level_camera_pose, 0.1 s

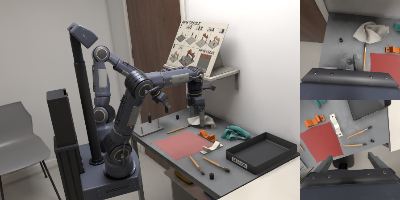R 155 671 1465, 0 100 0, 28 0 -96, 110. L 26 775 1911, 47 84 28, 52 0 -85, 19. Base. Camera 913, -4 35 93, 99 11 0
R539668616500600500528500404110 L506694728547584528552500415019 B500500500

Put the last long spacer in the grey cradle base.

L500694725547584528552500415011
